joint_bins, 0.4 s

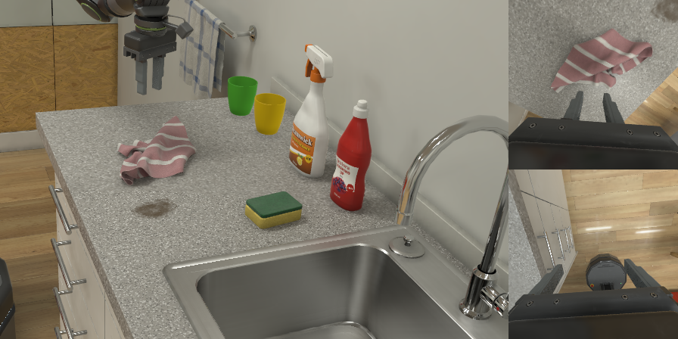R joints 69 -22 34 0 -99 34, 612 114 1051, 0 0 -100, 0 -100 0, 110. L joints 33 48 74 44 -111 25, 546 515 1059, 0 0 -100, 48 -88 0, 35. Torso joints 854. Camera 1968 67 1643, -79 40 -46, 41 91 9

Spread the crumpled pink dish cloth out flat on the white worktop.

128 128 128 128 128 128 255 129 123 115 119 157 99 88 128
